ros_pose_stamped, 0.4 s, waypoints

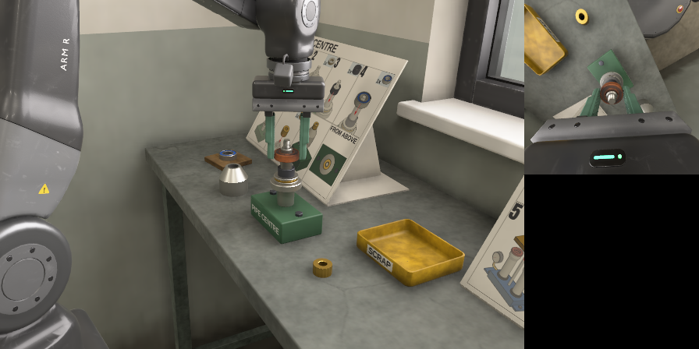R 516 80 138, 0 0 -100, -78 63 0, 41. Base. Camera 28 -523 425, 54 74 -39, 81 -59 0
pose: {position: {x: 0.5162, y: 0.0800, z: 0.1384}, orientation: {x: 0.430, y: -0.903, z: -0.002, w: 0.001}}
gripper: {position: 0.0409}
base: {forward: 0.0000, left: 0.0000, turn_left: 0.000}

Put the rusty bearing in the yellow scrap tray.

pose: {position: {x: 0.5158, y: 0.0794, z: 0.1842}, orientation: {x: 0.430, y: -0.903, z: -0.002, w: 0.000}}
gripper: {position: 0.0312}
base: {forward: 0.0000, left: -0.0002, turn_left: 0.000}
